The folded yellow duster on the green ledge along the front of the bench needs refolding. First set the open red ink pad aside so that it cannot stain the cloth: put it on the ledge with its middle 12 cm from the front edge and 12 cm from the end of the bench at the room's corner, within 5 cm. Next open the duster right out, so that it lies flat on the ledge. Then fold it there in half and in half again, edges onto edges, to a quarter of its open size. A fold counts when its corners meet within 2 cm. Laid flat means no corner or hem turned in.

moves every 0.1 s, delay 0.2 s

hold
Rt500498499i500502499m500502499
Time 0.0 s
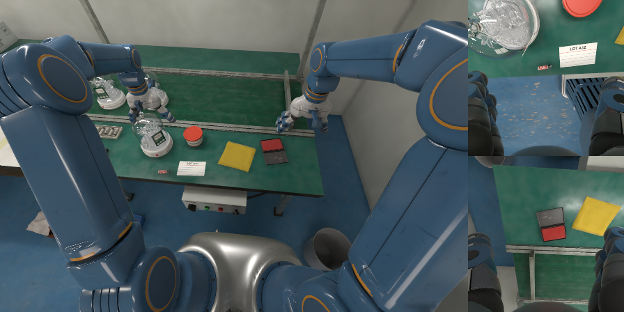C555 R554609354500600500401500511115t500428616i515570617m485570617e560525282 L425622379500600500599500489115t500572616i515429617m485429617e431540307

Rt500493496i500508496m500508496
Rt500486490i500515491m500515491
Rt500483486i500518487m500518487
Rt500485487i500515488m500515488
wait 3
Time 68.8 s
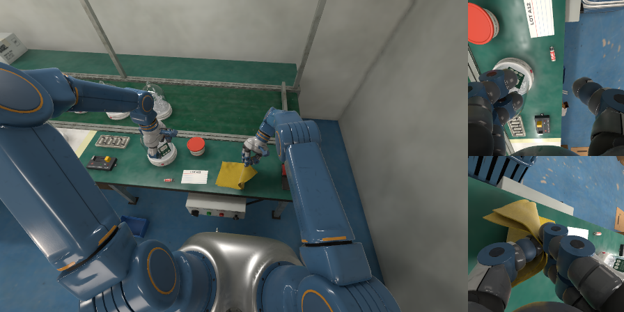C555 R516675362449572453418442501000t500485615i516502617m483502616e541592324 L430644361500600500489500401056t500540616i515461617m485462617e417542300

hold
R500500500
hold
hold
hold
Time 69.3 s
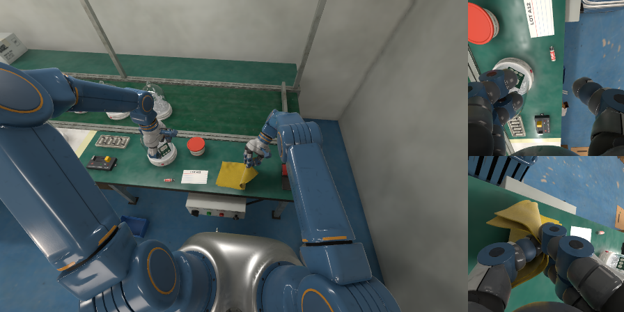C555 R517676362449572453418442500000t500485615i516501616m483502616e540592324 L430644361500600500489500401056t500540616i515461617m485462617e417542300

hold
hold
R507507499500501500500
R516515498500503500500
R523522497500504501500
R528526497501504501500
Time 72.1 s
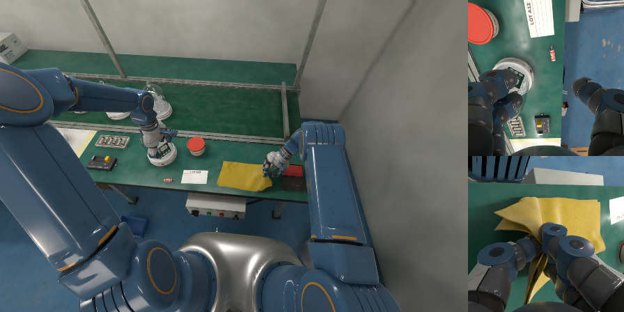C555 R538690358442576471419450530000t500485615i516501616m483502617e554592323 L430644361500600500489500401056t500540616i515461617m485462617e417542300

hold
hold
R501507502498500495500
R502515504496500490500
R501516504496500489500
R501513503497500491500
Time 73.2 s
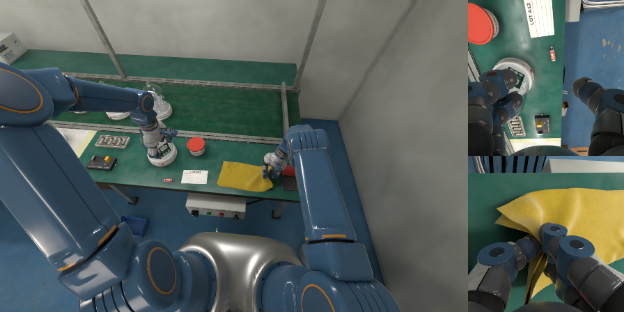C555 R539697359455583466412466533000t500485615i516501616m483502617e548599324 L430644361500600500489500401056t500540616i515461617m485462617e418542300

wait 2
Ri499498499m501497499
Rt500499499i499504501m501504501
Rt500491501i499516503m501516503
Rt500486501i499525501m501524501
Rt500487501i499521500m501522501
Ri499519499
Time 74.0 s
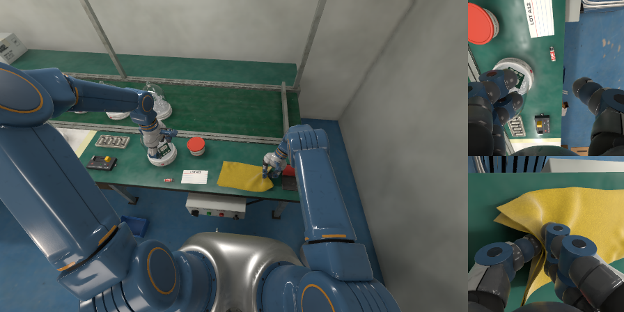C555 R539697359455583467412466533006t500480616i516508618m484509619e548599324 L430644361500600500489500401056t500540616i515461617m485462617e418542300

Rm500511499
Ri500507500
Rm500504499
hold
hold
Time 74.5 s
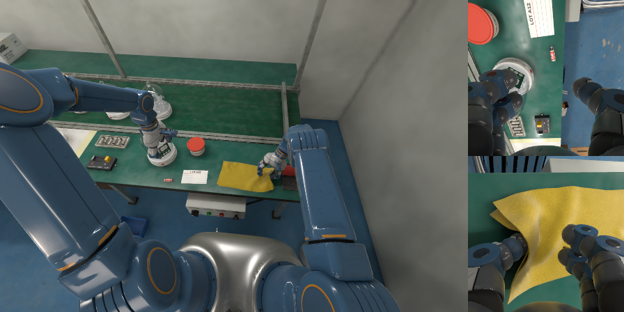C555 R539697359455583467412466533033t500471616i515527617m485526617e548599324 L430644361500600500489500401056t500540616i515461617m485462617e418542300

hold
R501499499
R503500499
R505500499
R508499499
R511498499
R512495498
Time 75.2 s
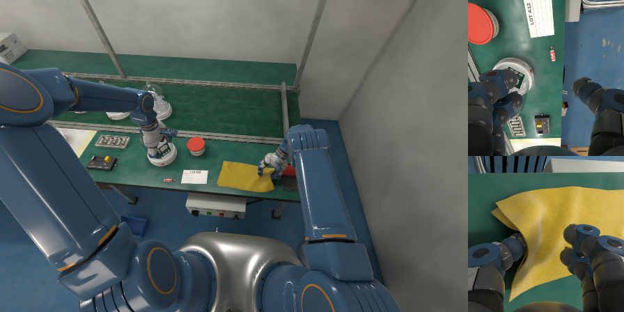C555 R541697359455583467412466533034t500471616i515527617m485527617e549598324 L430644361500600500489500401056t500540616i515461617m485462617e418542300

R513492498
R511490498
R509488499
R505487499
R502488499
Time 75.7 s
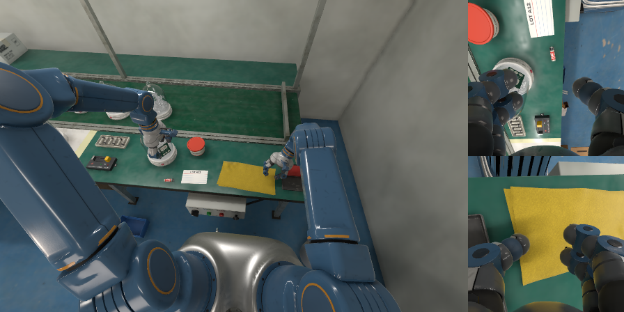C555 R547694359455583467412466533034t500471616i515527617m485527617e552595324 L430644361500600500489500401056t500540616i515461617m485462617e418542300

hold
R500498500
R500499500
hold
R499500499500501499500t500498500i500503500m500503500 L501501499t500503500i500497500m500497500
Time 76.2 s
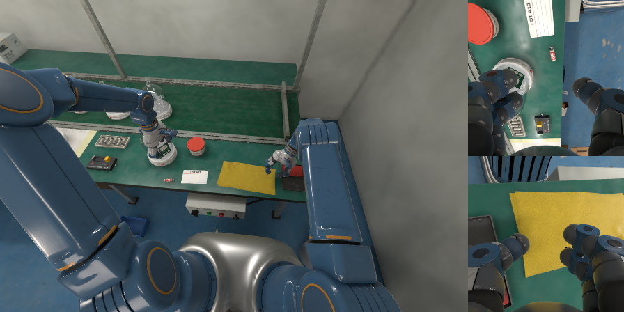C555 R548690358455583466412466533034t500471616i515527617m485527617e552592324 L430644361500600500489500401056t500540616i515461617m485462617e418542300

R499500499500505498500t500492500i500508500m500508500 L506506499
R498501498500509496500t500487500i500514500m500514500 L513512500m500497500
R497502496500515493500t500488500 L521519500e505510513
R497503494499520491500 L528526499e508513518
R496503494499522489500e490479498 L533532499e513515522
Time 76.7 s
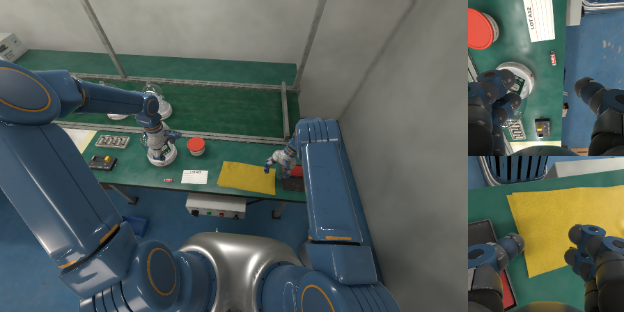C555 R547690357456586473415471545053t500461616i515537618m485537618e550587323 L435649361500600500489500401061t500543616i515459617m485459617e419544304

R495504494500524488500e487479497 L536535498e518518525
R495504493500525488500 L537536498e521519525
R496503493499524488500 L537535499e524520525
R495503493499524489500 L537534499e527521524
R495504494500524489500 L538534498e529522522
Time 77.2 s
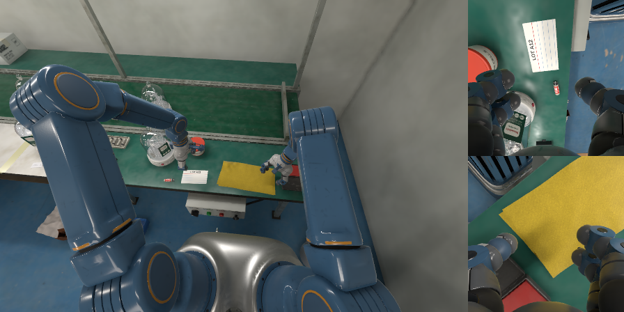C555 R545693354467594489440488579061t500458616i515541617m485541617e542577322 L454668360500600500489500401062t500543616i515458617m485459617e429554317

R496504494500524488500 L540533498e532523521
R495504494499524488500 L540531498e534523518
R494504494499524489500 L538528498e533522515
R495504494500523489500 L534525498e530521512
R496502495500519490500 L530521498e526519509
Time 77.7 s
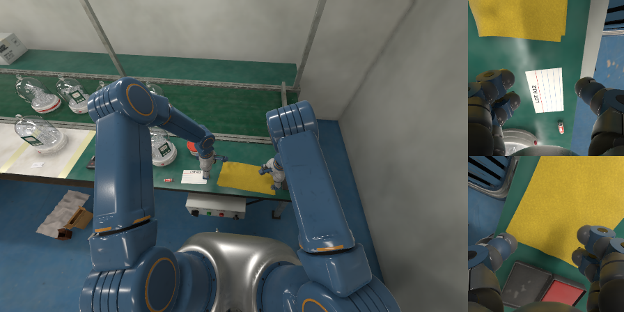C555 R542695351485599498481499598061t500457616i515541617m485542617e528574320 L476686359500600500489500401062t500543616i515458617m485459617e447567328

R497502495500516492500 L525519498
R497502496500513494500 L520514499500500500500
R498502497499509495500 L515510499
R498501498500505498500 L508506499
hold
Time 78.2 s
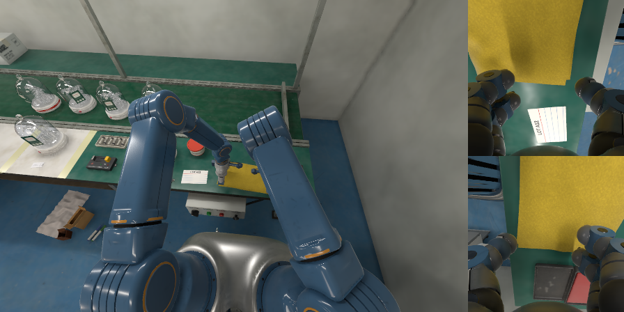C555 R540697348499600500510500600061t500457616i515541617m485542617e515576316 L489696358500600500489500401062t500543616i515458617m485459617e458576331

R501499500500500500500
hold
hold
R500506499 L501506500
R501513499499500500500 L501512501499500500500
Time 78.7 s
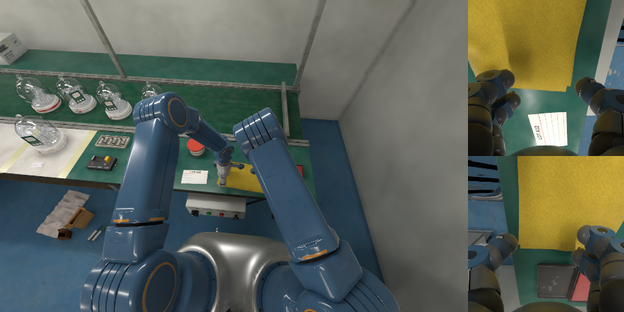C555 R540697348500600500511500599061t500457616i515541617m485542617e514576316 L489696358500600500489500401062t500543616i515458617m485459617e458576331

R502515499 L501515502
R501514499 L501515501
R501511499 L500511500
R500507499 L500507499
hold
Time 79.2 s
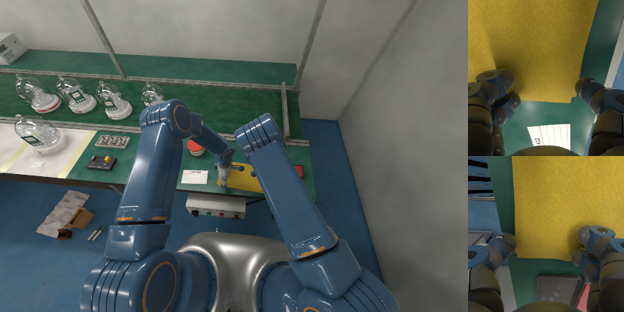C555 R541704348500600499511501599061t500457616i515541617m485542617e515583318 L490704359500600499489499401062t500543616i515458617m485459617e460583332

hold
R500500500
L500500500
Rt500503500i500497500m500497500 Lt500497500i500503500m500503500
R500500501499500500500t500508500i500492500m500492500 L500500501499500500500t500492500i500508500m500508500
R500500503t500512500i500488500m500488500 L500500503498500500500t500488500i500512500m500512500
R500500503499500500500t500512500i500488500m500488500 L500500503t500488500i500512500m500512500
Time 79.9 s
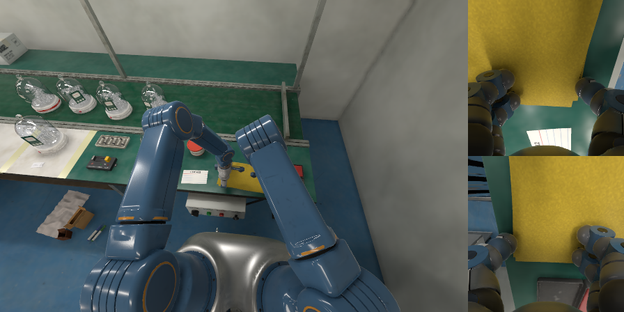C555 R541705348500600499511501599060t500458616i515541617m485541617e515584318 L490704359500600499489499401060t500542616i515459617m485460617e460584333

R501500503499500500500t500507500i500494500m500493500 L500500503
R501500502t500505498i500496499m500496499 L501500503499500500500t500496499i500503500m500503500
R500500503499500500500t500508497i500493498m500494498 L501500503t500493497i500505498m500506498
R500500503t500510496i500491497m500492497 L500500503t500490497i500507498m500508498
R500500503499500500500m500493498 L500500503499500500500t500491497i500507498m500507498
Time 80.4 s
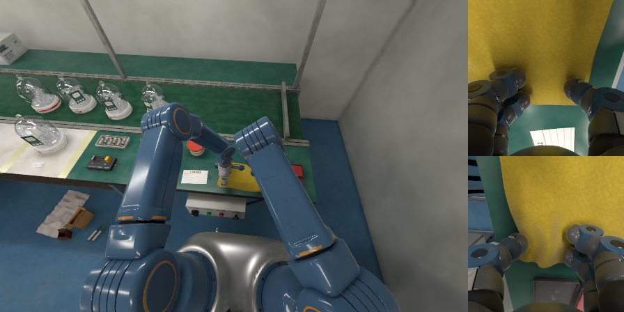C555 R541705350500600498511502599037t500470616i515530617m485530617e515586318 L490704361500600497489497401036t500530616i515471617m485471617e458586333

R501500503 L500500503t500502502i500499501m500499501
Rt500504499i500497499m500496499 Lt500503502i500498501m500498501
Ri500498500m500497500 Lt500500501i500500501m500500501
Rt500502500i500498500 Lt500502501i500498501m500498501
Rt500500501 Lt500502501i500500501m500499501
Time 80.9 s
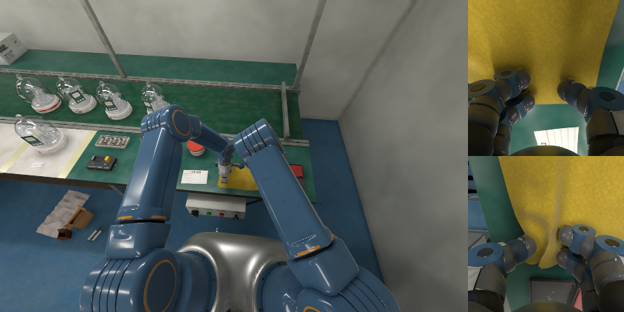C555 R541705351500600496511504599020t500480612i515522615m485522615e514587318 L490705362500600496489496401028t500525615i515474616m485475616e458587333

Rt500499502i500500501m500501501 Li500500501
Rt500497502i500502501m500502501
R500500500t500497502i500502502 L500501500m500499501
R500500501m500502501 L500502501
Rt500498501i500502501 L501502501m500498501
R500500501 L501502501499500500500
Rm500501501
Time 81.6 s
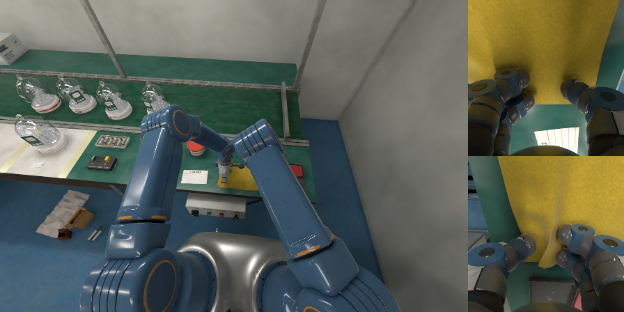C555 R541705352500600496511504599022t500478615i515522617m485523616e514587318 L490705363500600496489496401029t500527616i515475617m485476617e458588333

Rt500499501 Lm501496502
hold
Rm500501501 Lm501495502
Lt500501500i501497501m501494502
R500498500 L499501498t500506500i501490501m502487502
R500495500 L499500496498500500500t500512500i501483500m502480501
R501494503 L500501495t500517500i501476499m501472500
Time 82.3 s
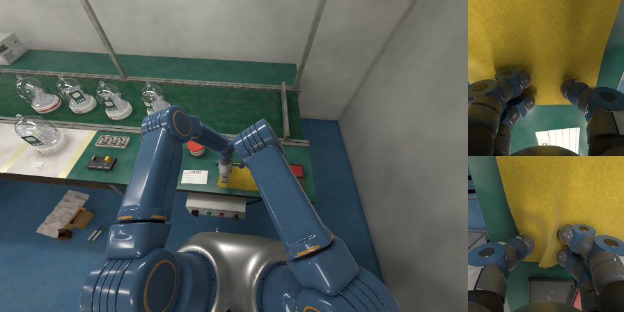C555 R541704352500600496511504599024t500476616i515523617m485523617e514587318 L490705363500600495489495401031t500528616i515474617m484475617e458588333

R501496506499499500500t500497500i500502501m500502500 L500502496500500500500t500515500i501475498m501471498
R501499507 L499502496i500479497m500474497
R500502505500500500500t500497500 Li500485497m500480497
Li500495499
Li499506501m500494499
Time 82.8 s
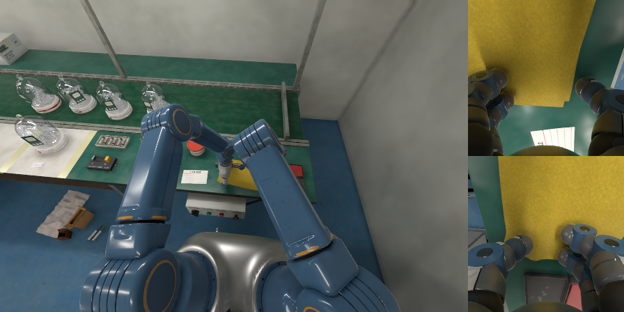C555 R541703354500600496510504599028t500474616i515525617m485525617e514587318 L490704361500600495489495401076t500545616i516447616m485446615e458587333

R500499500 Li499510502m500500501
R500500500 L500499500500500500500i499510502m500504502
Li500510502m499507503
Li500508501m499509502
L500501499i500503501m499510502
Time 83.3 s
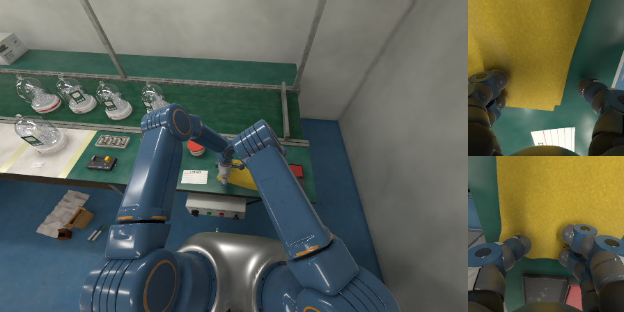C555 R541703354500600496511504599029t500473616i515525618m485525617e514588318 L490704361500600495489495401075t500546616i515454617m486443616e458586333

R500500501 L499502497m499511501
R500502502502500500500 L499502496i500499500m499511501
R500505500506500500500 L499502496m499511501
R500506499507500500500 L499502496
R500503498504500499500 Lm500508500
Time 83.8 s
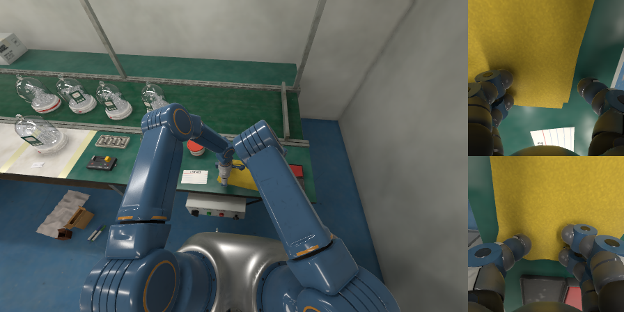C555 R541705355500600500511500599029t500473616i515525618m485525617e515587318 L490704361500600496489496401069t500546616i515456618m484453617e459586333

R500503499
hold
Rt500498501 Lm501503500
Lm501501500
Li501499500m501500500
Rt500497502 Lm501499500
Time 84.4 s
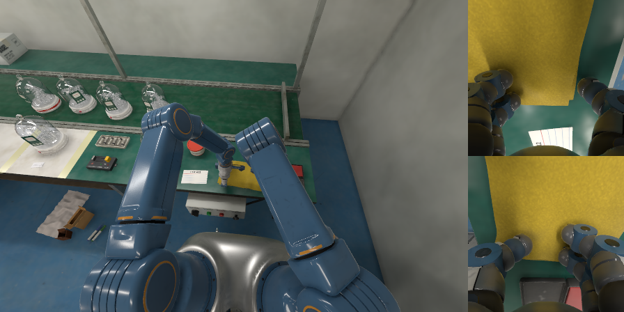C555 R541705355501600503511497599028t500474615i515525618m485525617e516586319 L490704360500600496489496401066t500546616i515456618m484459617e459586333

R501503499t500491501i500506500m500506500 L500502497
R500503497t500483501i500512500m500511500 L499502494500500500500i501498500m501498501
R500503495t500475500i500517500m500516500 L499502493m501498501
R500503495t500468498i500519500m500519500
R500504495t500470497i500516500m500516500 Lm501499501
R499504495t500476496 Li499500500m501499500
R500503495
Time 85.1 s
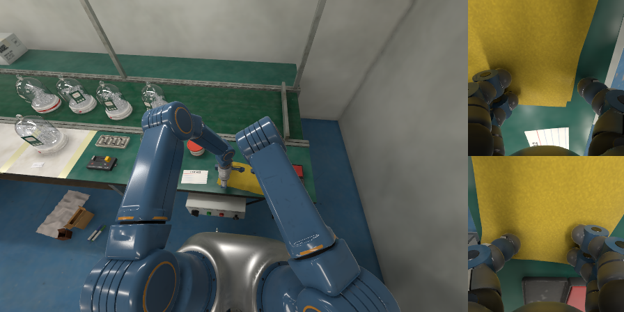C555 R541705354501600503510497599066t500452615i515541618m485540618e516585319 L490704358499600497489497401068t500546616i516455617m485456618e460584333

R500502496t500493498 Li499501500
R500501496t500506502i500498500m500497500
R500501496499500500500t500515504i500494500m500494500
R500501496t500519503i500490499m500491499
R500501496t500517502m500492499 L500502499501500500500
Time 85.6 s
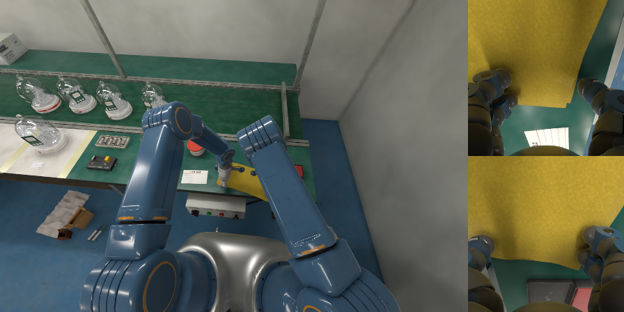C555 R541705351501600504510496599088t500437613i515548618m485547618e516584319 L490704358499600497489497401068t500546616i515455617m485456617e460584333

R500502497t500513501i500492499m500493499 L500503499
R500503498500500500500 L500503499501500499500
R499503498m500497500 L500503499502500499500
R499503498i500498500 L500503499502500500500m500499501
R499503498 L500503499502500500500
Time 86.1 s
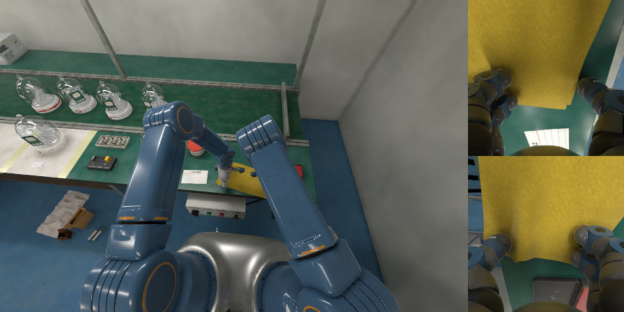C555 R541705350501600502511498599063t500452616i515538617m485538617e516584319 L490705358500600500489500401068t500546616i515455617m485456617e462583333

Rt500502500
L500503500501500500500
R500503500
Ri500500501 Lm500499500
hold
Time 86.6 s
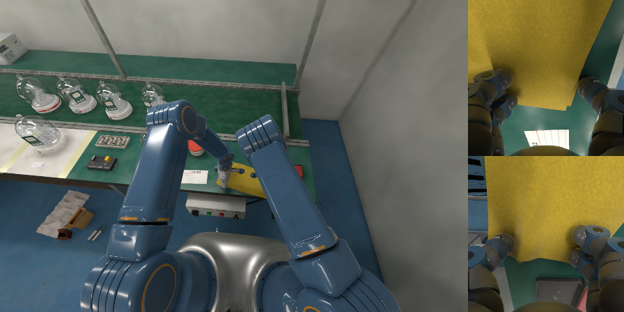C555 R541705349501600502510498599059t500455615i515536617m485537617e516583319 L490705358500600503489503401068t500546616i515456617m485455618e464582332

hold
R500502502501499500500 L499502500500499499500
R500502505501498500500 L499501500499499499500
R500502509501496500500 L500500500
R499502511501494500500
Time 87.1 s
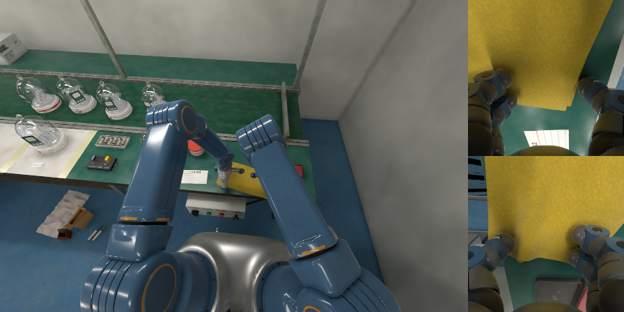C555 R541705349501600502509498600059t500455615i515536617m485537617e516583318 L490705358501600502490502401068t500546616i515456617m485455618e462582332

R499502513501493500500 Lm499501499
R499502514501492500500
R499502514501493500500
R499502512501494500500
R499502508501496500500m500500501
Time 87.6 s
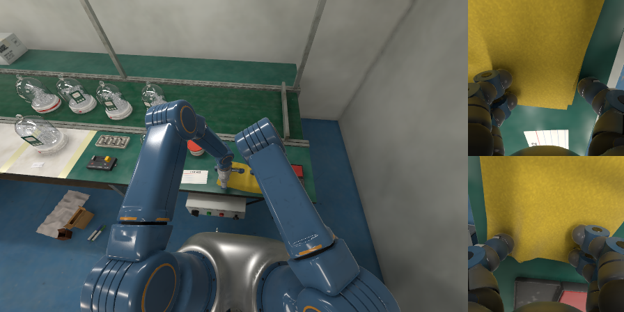C555 R540705356500600502496498600059t500454615i515536617m485537617e515587319 L490705358501600502490502401068t500546616i515456617m485456617e463582332

R499502505501497500500
hold
R500502501 Lm500500501
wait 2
R500498501
R500494500501501501500t500500501i500504500m500503500
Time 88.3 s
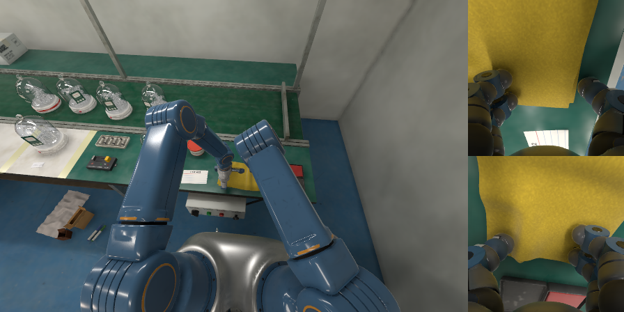C555 R540705358500600502492498600060t500454615i515536617m485537618e515588319 L490705358501600502490502401068t500546616i515456617m484456617e462582332

R499493495502506501500t500499500i500507500m500506500 Lm501499500
R497494489503511500500i500508500m500507500
R495496485502512500500t500499500
R495500483500510500500
R498504487500506500500 L499500500498500500500
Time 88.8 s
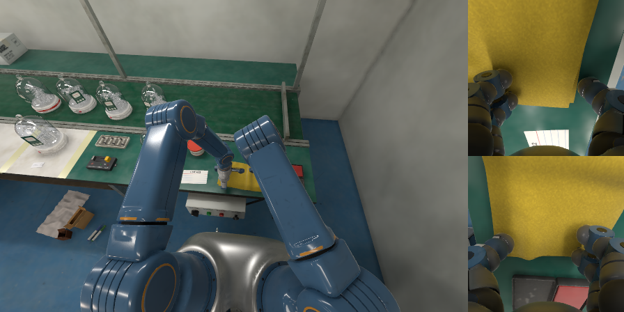C555 R539702354500600505505495600066t500454616i515542617m485542618e514582318 L490705358501600502490502401068t500546616i515456617m485456617e463582332

R499506492 L499500501497500500500
R500506497
R500505499
R500503500
R500502500 Lm499499500
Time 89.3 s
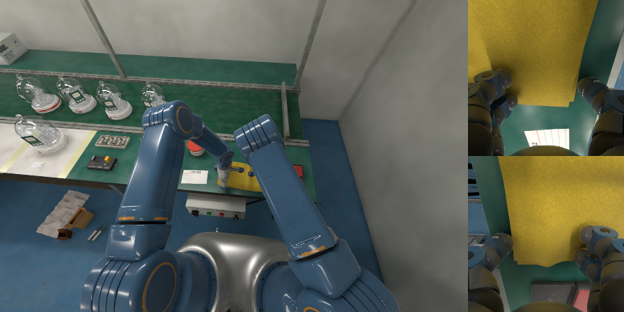C555 R538705350500600505510495599068t500454616i515544617m485544618e515583318 L490705358501600500490500401068t500546616i515456617m485456617e460583333

hold
R500502500 L500501500499500500500
hold
hold
R500502502498500500500t500503500i500497500m500497500 L500501501500500500500t500497500i500503500m499502501
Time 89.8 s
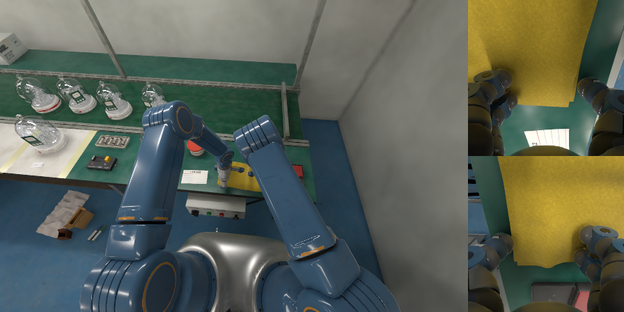C555 R538705351500600504510496599067t500454616i515544617m485544618e514583318 L490705358501600499490499401068t500546616i515456617m485456617e460583333

R501501503496500500500t500505500i500495500m500495500 L500502503t500492500i500508500m500508500
R501500504497500500500 L500502504t500488500i500512500m500512500
R501500503t500505500i500495500m500495500 L500501503t500488500i500512500m500512500
R500501502t500502500i500498500m500499500 L500501502t500497499i500502499m500502500
Rt500506499i500495499m500496499 L500501502t500494498i500505499m500506499
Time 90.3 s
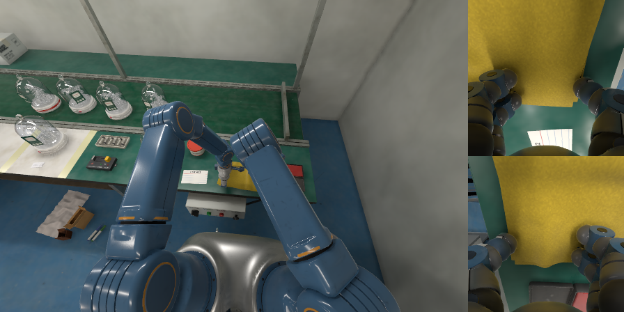C555 R538705352500600500510500599059t500458616i515540617m485539617e513586317 L490705360501600500490500401050t500537616i515464618m485464617e460584333

Rt500509498i500493499m500493499 L500501502t500490497i500508498m500508498
Rt500510498i500492499m500492499 L500501503i500509498
Ri500493499m500493499 L500500503
Rt500504500 L500500502t500495499i500506499m500505500
Rm500497500 Lt500498500i500503500
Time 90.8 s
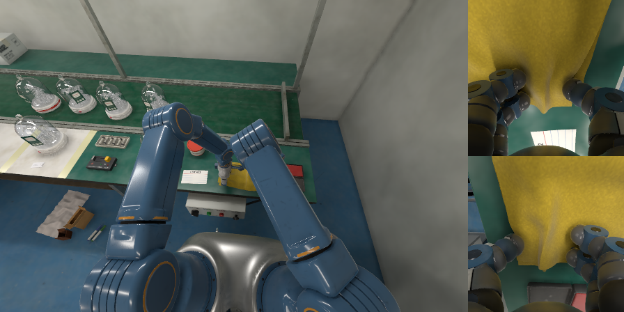C555 R538705352500600500510500599042t500468614i515533617m485533616e513586317 L490705361501600499490499401032t500527614i515473616m485472615e459585333

Rt500500501i500499500m500499501 Lt500500501i500501501m500501501
Rt500499501
Ri500500501 Lt500502501i500499501
Lt500502501m500499501
hold
Li500499501
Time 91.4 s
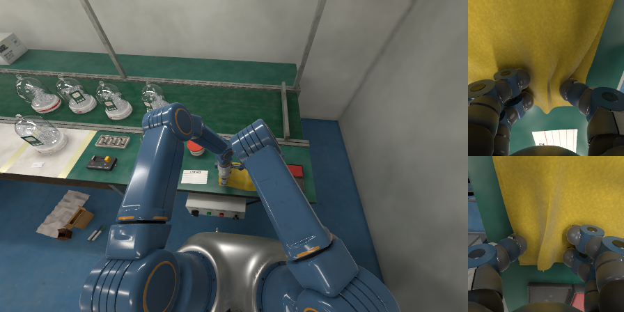C555 R538705352500600500510500599040t500468615i515531617m485530617e513586317 L490705362501600499490499401029t500527615i515475616m485475616e459585333

Lt500501501
Lt500501501m500498501
R500499499498500500500
R500499499497500500500t500499500 Lm500499501
hold
R499500500499500500500
hold
